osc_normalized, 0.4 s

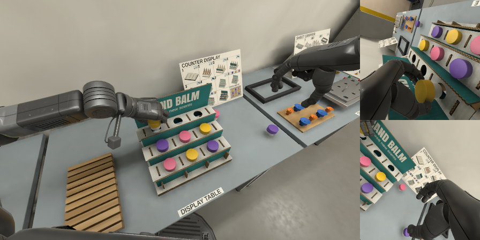R 359 -251 1258, 13 -18 -98, 83 55 1, 57, tips 15 11 124, 24 82 125, 7 83 125, -10 40 66, -21 39 60. L 409 126 1074, 46 10 -88, -21 98 0, 43, tips 16 -17 124, 24 -76 125, 6 -75 125, -10 -43 56, -22 -41 51. Base. Head 4 49. Camera 69 5 1472, 66 4 -75, 7 -100 0

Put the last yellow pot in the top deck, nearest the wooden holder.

[0.000, 0.000, 0.000, 0.000, 0.000, 0.000, -0.19, 0.000, 0.000, 0.000, 0.000, 0.000, 0.000, 0.000, 0.000, 0.000, 0.000, 0.000, 0.000, 0.000, 0.000, 0.000, 0.022, 0.001, -0.157, 0.000, 0.000, 0.000, 0.40, 0.000, 0.000, 0.000, 0.000, 0.000, 0.000, 0.000, 0.000, 0.000, 0.000, 0.000, 0.000, 0.000, 0.000, 0.000, 0.000, 0.000, 0.000, 0.000, 0.000]
